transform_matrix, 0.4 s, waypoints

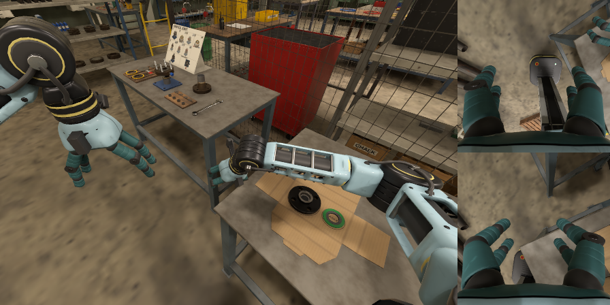R 514 -72 84, 40 23 -89, 15 -97 -19, 70, tips 19 -43 131, 19 43 131, -19 43 131, -19 -43 131. L 419 166 292, 0 0 -100, 0 -100 0, 112, tips 19 66 131, 19 -66 131, -19 -66 131, -19 66 131. Base. Camera 134 -15 584, 70 -13 -70, -18 -98 0
right matrix: 0.905 0.153 0.397 0.514 0.062 -0.971 0.233 -0.072 0.421 -0.186 -0.888 0.084; gripper: 0.070; thumb: 0.019 -0.043 0.131; index: 0.019 0.043 0.131; middle: -0.019 0.043 0.131; ring: -0.019 -0.043 0.131
left matrix: 1.000 0.000 -0.002 0.419 0.000 -1.000 0.000 0.166 -0.002 0.000 -1.000 0.292; gripper: 0.112; thumb: 0.019 0.066 0.131; index: 0.019 -0.066 0.131; middle: -0.019 -0.066 0.131; ring: -0.019 0.066 0.131
base: 0.000 0.000 0.000

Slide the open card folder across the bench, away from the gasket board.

right thumb: 0.019 -0.044 0.131; ring: -0.019 -0.044 0.131
left matrix: 1.000 0.000 -0.001 0.419 0.000 -1.000 0.000 0.167 -0.001 0.000 -1.000 0.292
base: -0.001 0.009 -0.082
